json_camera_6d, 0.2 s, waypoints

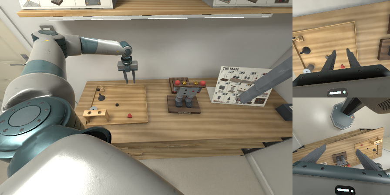R 297 26 263, -17 55 82, -92 -39 7, 128. L -119 -123 873, 2 61 79, 100 -4 0, 44. Base. Head 36 51. Camera 1582, 0 -63 -78
{"right": {"position": [0.297, 0.026, 0.263], "rotation": [-0.360, 0.736, -0.573, -0.916, -0.394, 0.069], "gripper": 0.128}, "left": {"position": [-0.119, -0.123, 0.873], "rotation": [-0.034, -0.789, 0.614, 0.999, -0.040, 0.003], "gripper": 0.044}, "base": [0.000, 0.000, 0.000], "head": [0.634, 0.888]}

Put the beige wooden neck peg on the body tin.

{"right": {"position": [0.297, 0.026, 0.263], "rotation": [-0.360, 0.736, -0.573, -0.916, -0.394, 0.070], "gripper": 0.128}, "left": {"position": [-0.187, -0.125, 0.900], "rotation": [-0.094, -0.780, 0.618, 0.996, -0.077, 0.055], "gripper": 0.044}, "base": [0.000, 0.000, 0.000], "head": [0.633, 0.888]}
